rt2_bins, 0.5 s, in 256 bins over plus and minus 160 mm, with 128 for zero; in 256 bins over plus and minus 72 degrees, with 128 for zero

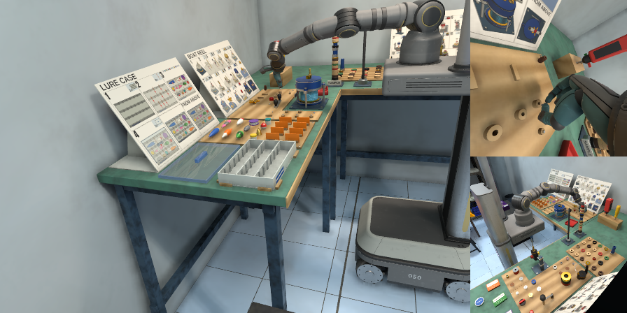R 624 -90 835, -19 -9 -98, 41 -91 0, 0, tips 15 28 91, 16 46 91, 5 36 59. Base. Camera 167 1428 1223, 40 -82 -42, -91 -39 -11

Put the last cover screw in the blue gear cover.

0 97 161 151 128 129 97 255 128 128 128 128 128 128 128 128 128 128 128 128
